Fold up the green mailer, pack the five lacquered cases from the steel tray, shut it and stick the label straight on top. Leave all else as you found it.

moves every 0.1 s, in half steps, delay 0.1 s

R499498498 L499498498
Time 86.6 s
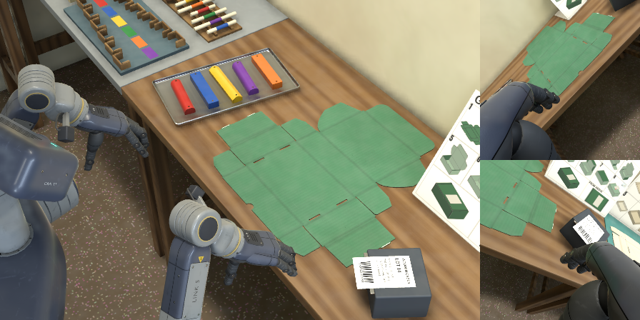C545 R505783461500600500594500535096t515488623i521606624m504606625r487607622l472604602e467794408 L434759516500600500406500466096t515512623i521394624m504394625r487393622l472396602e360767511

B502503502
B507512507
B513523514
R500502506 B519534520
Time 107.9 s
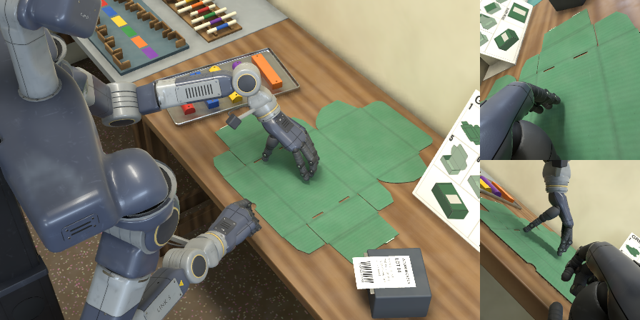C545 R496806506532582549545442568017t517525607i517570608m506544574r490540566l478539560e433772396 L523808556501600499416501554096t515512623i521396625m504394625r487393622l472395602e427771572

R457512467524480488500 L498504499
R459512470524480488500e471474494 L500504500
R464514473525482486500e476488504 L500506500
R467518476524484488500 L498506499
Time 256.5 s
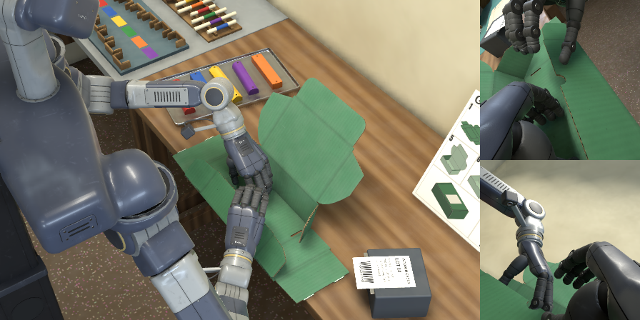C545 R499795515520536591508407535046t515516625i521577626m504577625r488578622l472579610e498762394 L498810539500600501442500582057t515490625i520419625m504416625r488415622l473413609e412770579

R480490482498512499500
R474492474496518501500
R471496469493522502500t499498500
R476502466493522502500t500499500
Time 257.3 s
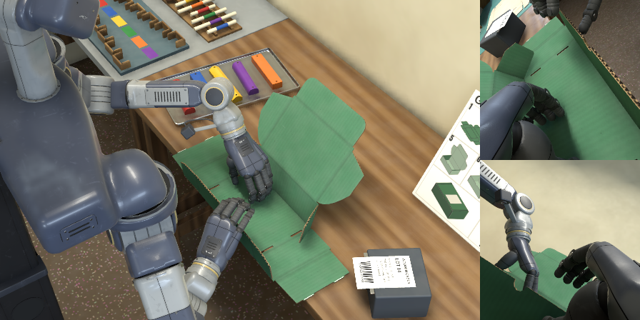C545 R493794503542543580520410538052t513512625i521579626m504579625r488580622l472582610e481762384 L498810539500600501442500582057t515490625i521419625m504416625r488415622l473413609e412770579

R520502466498512501500t501497500i500504500m500504500r500504500l501504500
R524502465495514503500t500495500i500505500m500505500r500505500
R526502466495514503500l500503500
R526504466496512501500t500495500i500504500m500505500r500505500l500504499e480482482
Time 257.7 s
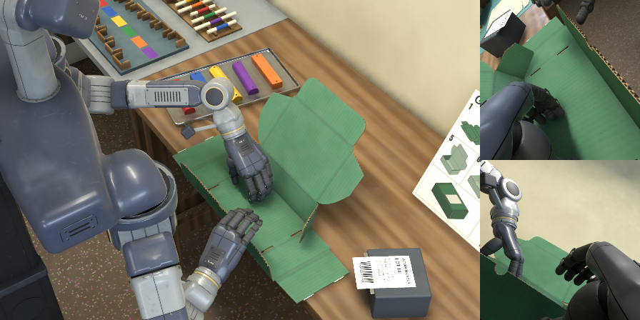C545 R497794495549545575525411538060t515509625i521584626m504584625r487585622l473587610e478758380 L498810539500600501442500582057t515490625i521419625m504416625r488415622l473413609e412770579

R526506466498512501500t500495500i500504500m500505500r500505500l500504499
R528508468498512501500i500504500l500504499
R527508470498510501500t500496500i500504500m500504500r500504500l500505498
R525508472498510501500r500502500
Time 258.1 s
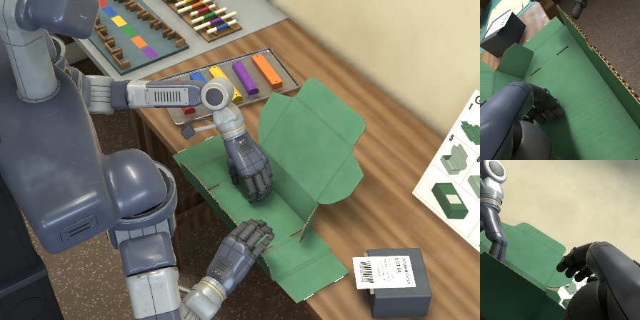C545 R502795488554548570529412538070t515504625i521589626m504590625r487590622l473590609e475754376 L498810539500600501442500582057t515490625i521419625m504416625r488415622l473413609e412770579

R522508475498510501500t500497500i500502500r500502500
R518506482l499503499
R514504487499504502500
hold
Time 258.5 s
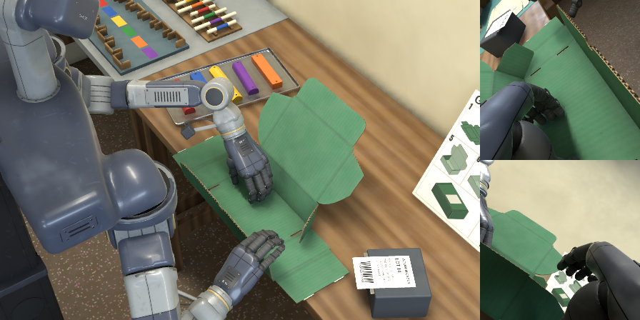C545 R508797481558549565533413537077t515500625i521593626m504593625r487593622l473592608e474751375 L498810539500600501442500582057t515490625i521419625m504416625r488415622l473413609e412770579

hold
R499500502
hold
R501500502
R505500505
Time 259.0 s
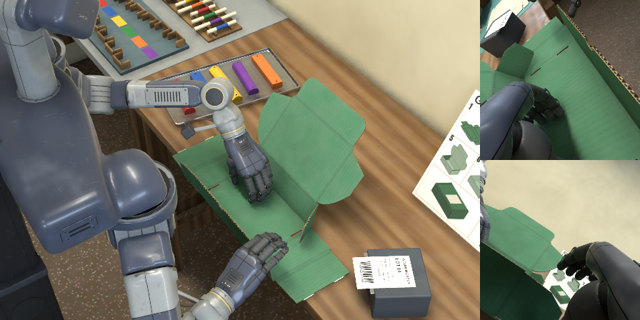C545 R509798480559550564534413537078t515500625i521593626m504593625r487593622l472595607e473751374 L498810539500600501442500582057t515490625i521419625m504416625r488415622l473413609e412770579

R510500509
R515500513
R522500517
R526500520
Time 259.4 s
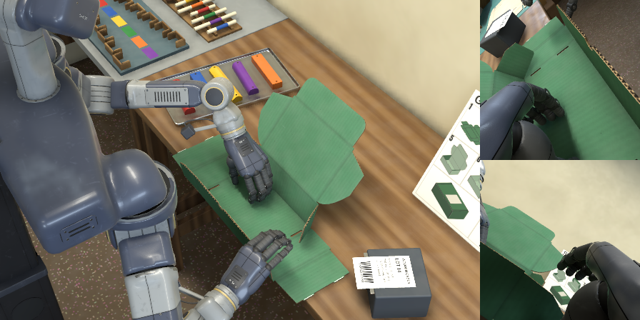C545 R512798482558550564534413537078t515500625i521593626m504593625r487593622l472595607e474752375 L498810539500600501442500582057t515490625i521419625m504416625r488415622l473413609e412770579

R528500520498498501500
R529500523497496503500
R526502526498496506500
R522500531498494506500t500502500
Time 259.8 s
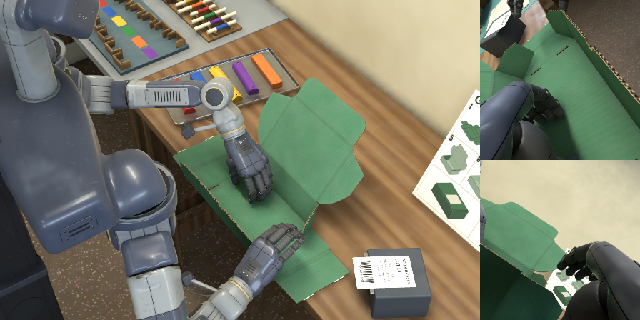C545 R517798486557551564534414538078t515499625i521593626m504593625r487593622l472595607e477754377 L498810539500600501442500582057t515490625i521419625m504416625r488415622l473413609e412770579

R519500535496492505500t500502499
R514498537495488509500
R508496540495486511500
R501494540495484511500
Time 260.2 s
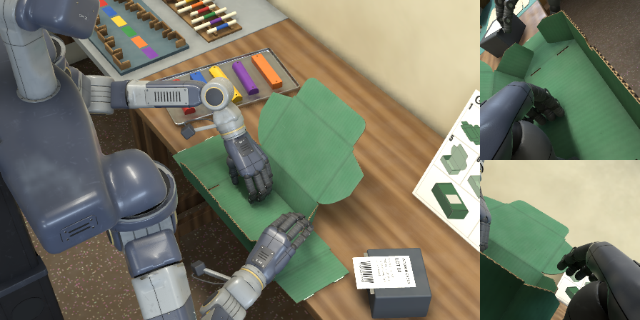C545 R521798493549556567537417543078t515500624i521593626m504593625r487593622l472595607e482755379 L498810539500600501442500582057t515490625i521419625m504416625r488415622l473413609e412770579

R495494538494484513500
R492494535494484515500e520498510
R488494534494482515500e518498509
R484494533494482513500t501501501e510504509
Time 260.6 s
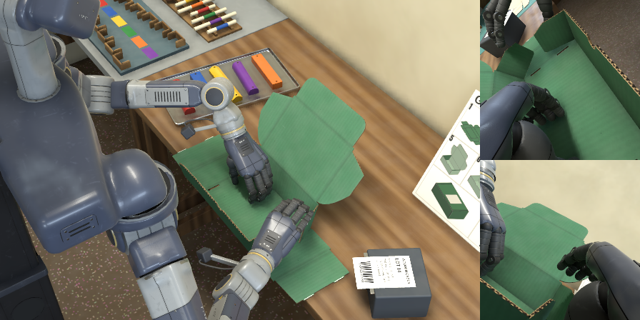C545 R520797502535563569539423551077t514500624i521593626m504593625r487594622l472595607e487755382 L498810539500600501442500582057t515490625i521420625m504416625r488415622l473413609e412770579

R481496530494484513500e500512508
R480498526495488511500e498514508
R479498521495490509500e502510507
R483500516498492506500t502501500e505506505
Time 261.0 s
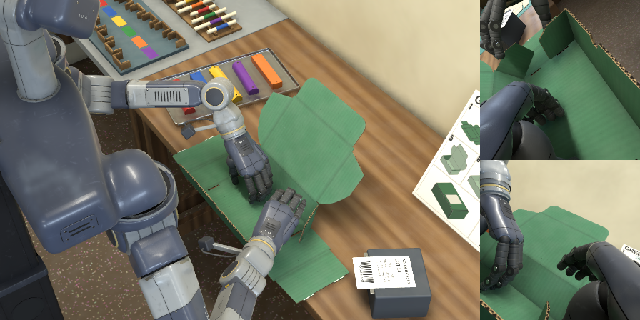C545 R516797509519569569540430559077t514501624i521593626m504593625r487594622l472595607e488757383 L498810539500600501442500582057t515490625i521420625m504416625r488415622l473413609e412770579

R487500511499494504500e503504505
hold
Rt502500500
hold
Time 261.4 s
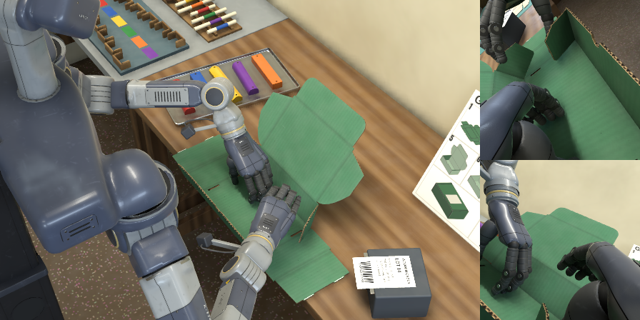C545 R513797510515571569539431561077t515501624i521593626m504593625r487594622l472595607e489758384 L498810539500600501443500582057t515490625i521419625m504416625r488415622l473413609e412770579

hold
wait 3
R498500501
Rt501499500
hold
